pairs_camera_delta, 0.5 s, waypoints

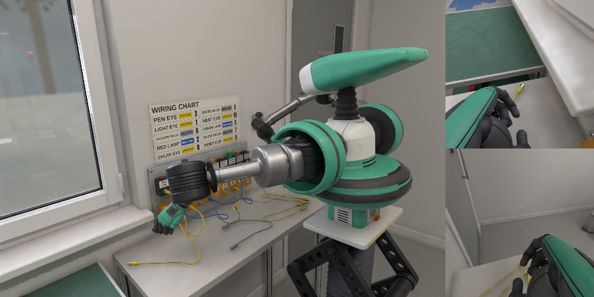R 255 18 1329, -2 68 74, 99 -7 9, 10, tips 17 29 106, 17 65 108, 6 43 74, -10 40 66, -21 39 59. L -219 301 1053, -20 71 67, 64 -42 64, 11, tips 17 -29 106, 17 -66 108, 6 -43 74, -10 -40 66, -21 -39 59. Base. Camera 666, -5 -96 -27

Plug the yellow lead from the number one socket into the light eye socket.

R: position x=+0 y=+0 z=+0 grip=+1 thumb thumb_x=+0 thumb_y=+0 thumb_z=+0 index index_x=+0 index_y=+0 index_z=+0 middle middle_x=+0 middle_y=+0 middle_z=+0 ring ring_x=+0 ring_y=+0 ring_z=+0 little little_x=+0 little_y=+0 little_z=+0 | L: position x=-73 y=+56 z=-46 rotation rx=-7.1 ry=-26.4 rz=-0.7 grip=+1 thumb thumb_x=+0 thumb_y=+0 thumb_z=+0 index index_x=+0 index_y=-1 index_z=+0 middle middle_x=+0 middle_y=+0 middle_z=-1 ring ring_x=+0 ring_y=+0 ring_z=+0 little little_x=+0 little_y=+0 little_z=+0 | base forward=+0 left=+0 turn_left=+0.0
